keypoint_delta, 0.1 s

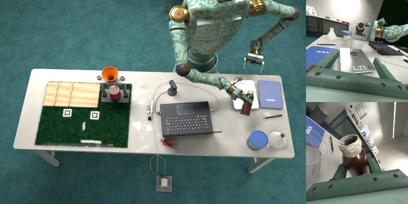R 604 1646 767, 80 12 -58, -11 -94 -34, 53. L 671 1701 1027, -28 9 -96, -96 0 28, 104. Base. Camera 1801, 0 91 42, 100 0 0

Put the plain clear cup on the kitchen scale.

R492493494501497506497523497 L500500500 B500500500
